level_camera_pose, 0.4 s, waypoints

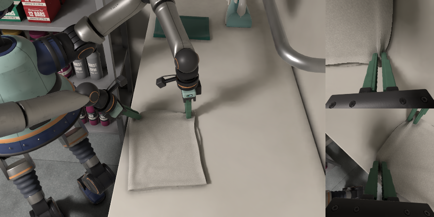R -89 771 667, 53 78 34, 55 0 -83, 7. L 87 773 677, 8 100 1, -11 0 99, 8. Camera 1692, 0 74 67, 100 0 0
R478693417553578534555500417007 L522693419508600501489500599008

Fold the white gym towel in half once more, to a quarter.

R478686414551579534553501415006 L522687417508600501490500599005
